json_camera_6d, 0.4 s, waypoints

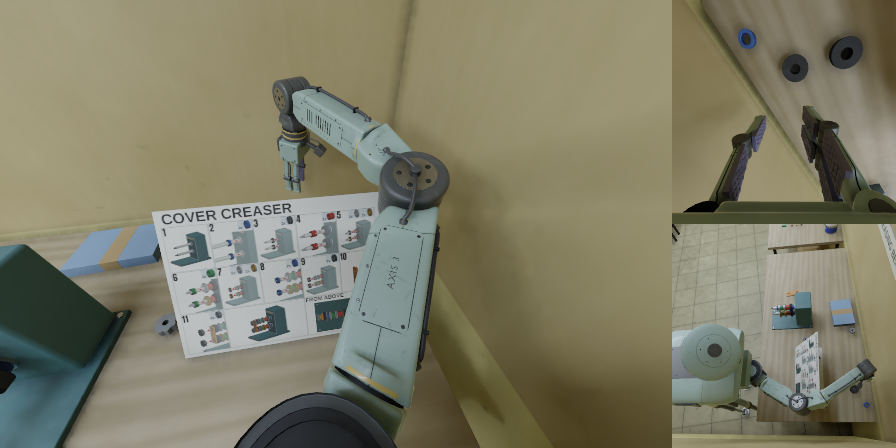R -119 -134 696, -9 64 76, -32 71 -63, 46. Base. Head -12 40. Camera 507, 0 -76 -64
{"arm": {"position": [-0.119, -0.134, 0.696], "rotation": [0.945, 0.296, -0.141, -0.316, 0.710, -0.629], "gripper": 0.046}, "base": [0.000, 0.000, 0.000], "head": [-0.202, 0.700]}

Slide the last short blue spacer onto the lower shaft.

{"arm": {"position": [-0.080, -0.090, 0.762], "rotation": [0.698, 0.539, -0.471, -0.713, 0.462, -0.528], "gripper": 0.046}, "base": [0.000, 0.000, 0.000], "head": [-0.201, 0.700]}
